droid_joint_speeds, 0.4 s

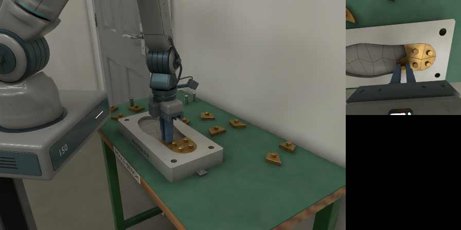R joints -6 37 20 137 -56 14 37, 365 143 837, 0 0 -100, 66 -75 0, 12. Torso joints 560. Base. Camera 531 -580 1231, -18 90 -40, 98 18 -4

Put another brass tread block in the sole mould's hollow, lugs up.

[0.01, 0.00, 0.00, 0.00, 0.00, -0.01, 0.00, 0.75, 0.000, 0.000, 0.000, 0.000]
